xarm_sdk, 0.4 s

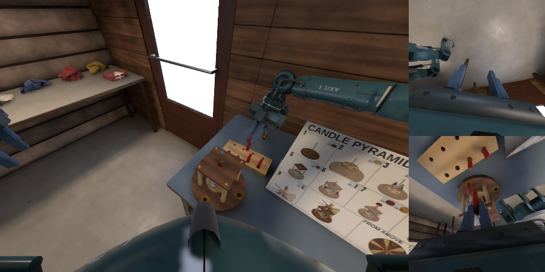R 473 -175 193, -26 36 -90, -81 -59 0, 13. L 327 469 285, 0 -1 -100, 89 45 -1, 51. Base. Head 0 43. Camera 112 0 549, 73 0 -69, 0 -100 0
right.set_servo_cartesian([473.5, -175.0, 192.7, -179.9, 26.3, -53.9])
right.set_gripper_position(100)
left.set_servo_cartesian([327.1, 469.1, 284.6, -179.7, 0.2, 116.9])
left.set_gripper_position(390)
base.move(0.0, 0.0, 0.0)
head.move(0.0, 43.4)

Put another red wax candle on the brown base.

right.set_servo_cartesian([378.5, -194.4, 191.0, -180.0, 26.7, -73.6])
right.set_gripper_position(66)
left.set_servo_cartesian([326.9, 469.0, 284.8, -179.7, 0.2, 116.9])
base.move(0.0, 0.2, 0.0)
